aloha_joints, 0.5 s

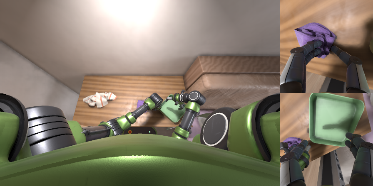R joints 27 -20 128 41 -101 103, 333 -270 932, 0 0 -100, -49 -87 0, 100, tips 0 -59 146, 12 57 147, -12 58 147. L joints -53 5 84 13 -82 120, 340 -85 814, 16 39 -91, -34 -84 -42, 25, tips 0 22 145, 12 -20 147, -12 -20 147. Torso joints 714. Base. Head 0 66. Camera 91 -1 1696, 41 0 -91, 0 -100 0
[-0.930, 0.094, 1.472, 0.229, -1.430, 2.100, 0.20, 0.000, 0.022, 0.145, 0.012, -0.020, 0.147, -0.012, -0.020, 0.147, 0.474, -0.357, 2.227, 0.719, -1.768, 1.797, 0.79, 0.000, -0.059, 0.146, 0.012, 0.057, 0.147, -0.012, 0.058, 0.147, 0.714, 0.000, 0.000, 0.000, 0.000, 1.152]

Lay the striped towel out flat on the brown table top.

[-0.943, 0.104, 1.459, 0.228, -1.425, 2.112, 0.21, 0.000, 0.022, 0.145, 0.012, -0.021, 0.147, -0.012, -0.021, 0.147, 0.474, -0.357, 2.227, 0.719, -1.768, 1.797, 0.79, 0.000, -0.059, 0.146, 0.012, 0.058, 0.147, -0.012, 0.058, 0.147, 0.714, 0.000, 0.000, 0.000, 0.001, 1.151]
